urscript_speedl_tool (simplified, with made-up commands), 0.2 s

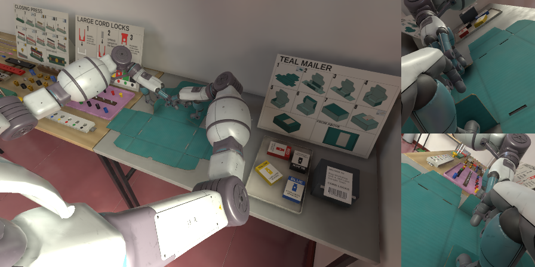R -92 704 756, -30 94 14, -87 -33 36, 34, tips 23 20 140, 23 96 142, 8 54 93. L -202 707 810, 23 97 -8, -89 24 38, 34, tips 23 -20 139, 23 -96 142, 8 -52 87. Base. Camera 1548, -2 74 67, 100 3 0

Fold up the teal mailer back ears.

right: speedl(in_tool([0.003, -0.020, -0.017, 0.11, 0.00, -0.01]), a=5)
right: rq_move(181)
right: set_thumb([0.000, 0.000, 0.000])
right: set_index([0.000, 0.000, 0.000])
right: set_middle([0.000, 0.000, 0.000])
left: speedl(in_tool([0.000, 0.000, 0.000, 0.00, 0.00, 0.00]), a=5)
left: rq_move(183)
left: set_thumb([0.000, 0.000, 0.000])
left: set_index([0.000, 0.000, 0.000])
left: set_middle([0.000, -0.005, 0.005])
set_base([0.000, 0.000, 0.00])
